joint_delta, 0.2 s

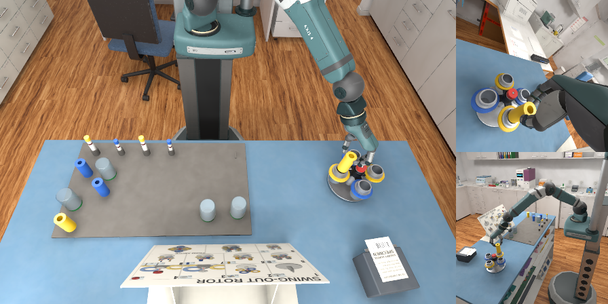R joints -41 51 74 20 -2, 585 473 181, -1 -4 -100, 74 68 -3, 27, tips 15 26 124, 21 68 125, 5 68 125. Torso joints 748. Base. Camera 1039 51 862, -56 5 -83, 2 100 4

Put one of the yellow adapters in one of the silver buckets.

R500507499494500485t501509498i500494498m499496498 B500500500
